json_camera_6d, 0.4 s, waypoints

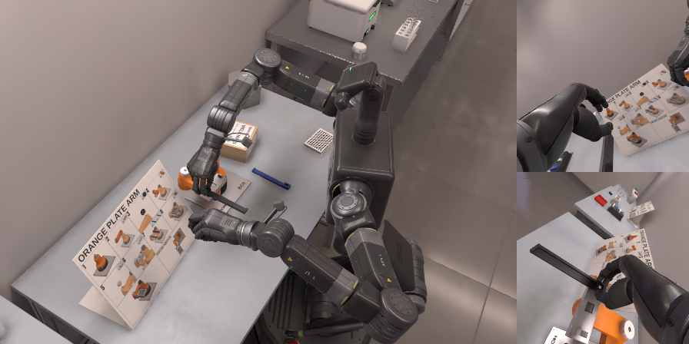R -162 50 1581, -7 72 69, -50 57 -64, 14, tips 15 34 124, 23 63 125, 6 63 125, -10 43 56, -22 42 50. L -138 151 1292, -54 41 73, 74 64 19, 30, tips 15 -24 124, 24 -69 126, 6 -69 125, -10 -40 66, -22 -40 59. Base. Camera 1423, 7 -68 -73
{"right": {"position": [-0.162, 0.050, 1.581], "rotation": [0.861, 0.393, -0.323, -0.504, 0.574, -0.645], "gripper": 0.014, "thumb": [0.015, 0.034, 0.124], "index": [0.023, 0.063, 0.125], "middle": [0.006, 0.063, 0.125], "ring": [-0.010, 0.043, 0.056], "little": [-0.022, 0.042, 0.050]}, "left": {"position": [-0.138, 0.151, 1.292], "rotation": [0.391, -0.651, 0.651, 0.742, 0.641, 0.195], "gripper": 0.030, "thumb": [0.015, -0.024, 0.124], "index": [0.024, -0.069, 0.126], "middle": [0.006, -0.069, 0.125], "ring": [-0.010, -0.040, 0.066], "little": [-0.022, -0.040, 0.059]}, "base": [0.000, 0.000, 0.000]}

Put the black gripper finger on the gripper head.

{"right": {"position": [-0.162, 0.054, 1.584], "rotation": [0.856, 0.399, -0.328, -0.512, 0.571, -0.642], "gripper": 0.000, "thumb": [0.017, 0.065, 0.110], "index": [0.021, 0.047, 0.119], "middle": [0.005, 0.046, 0.117], "ring": [-0.011, 0.044, 0.055], "little": [-0.022, 0.042, 0.050]}, "left": {"position": [-0.138, 0.151, 1.292], "rotation": [0.392, -0.651, 0.651, 0.742, 0.642, 0.195], "gripper": 0.030, "thumb": [0.015, -0.024, 0.125], "index": [0.024, -0.069, 0.126], "middle": [0.006, -0.069, 0.125], "ring": [-0.010, -0.040, 0.066], "little": [-0.022, -0.040, 0.059]}, "base": [0.000, 0.000, 0.000]}
